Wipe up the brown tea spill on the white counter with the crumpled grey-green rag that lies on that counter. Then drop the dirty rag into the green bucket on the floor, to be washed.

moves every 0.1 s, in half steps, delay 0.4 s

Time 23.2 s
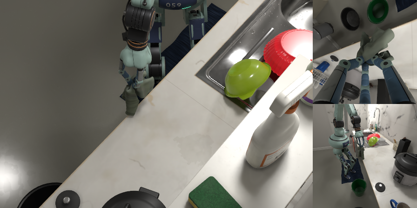C563 R470859453487594469599509486001t500494647i506507646m492506647e498742534

hold
hold
hold
hold
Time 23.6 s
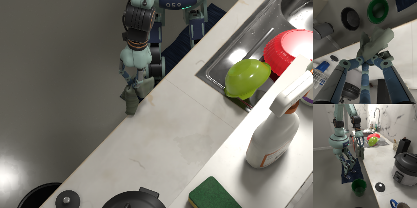C563 R470859453487594469599509486001t500494647i506507646m492506647e498742534

hold
R491502509500504500500
R478506521500506500500
R459512537502510501500
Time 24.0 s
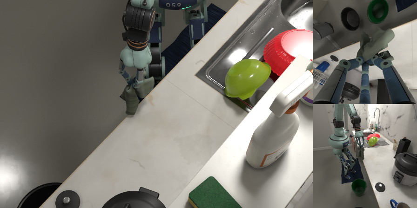C563 R470859453487594469599509486001t500494647i506507646m492506647e498742534

R443520550503514502500
R435536557503518502500
R434550559502518501500
R439566555500516503500
